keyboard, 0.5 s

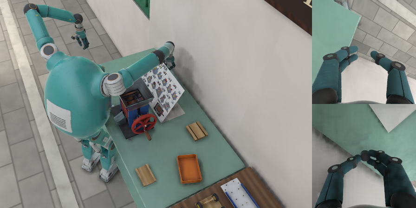R 151 1523 1608, 3 99 12, -97 0 26, 14, tips 0 -15 145, 12 18 146, -12 14 147. L -496 1409 1701, 0 100 0, -77 0 64, 30, tips 0 24 145, 12 -22 146, -12 -23 146. Base. Camera 1581, 3 77 63, 100 -4 0

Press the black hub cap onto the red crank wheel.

R> a16 r124 s23 e1 j1 x13
